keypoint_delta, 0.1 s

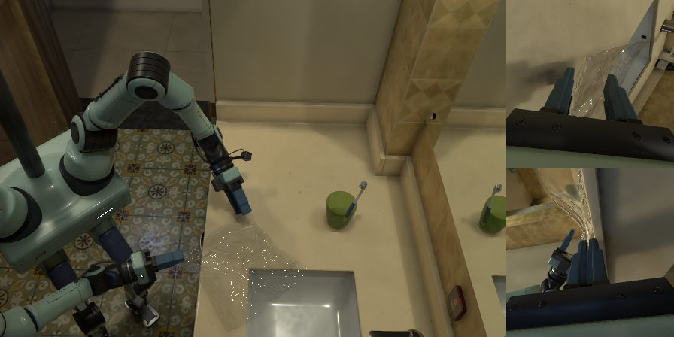R -192 1171 663, 94 0 33, 0 100 0, 2. L -20 1128 791, 42 65 -63, 35 -76 -54, 42. Camera 1961, 1 77 64, 100 -1 0

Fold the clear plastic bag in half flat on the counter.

R500500500500505500500496500 L508511490500500500500500500
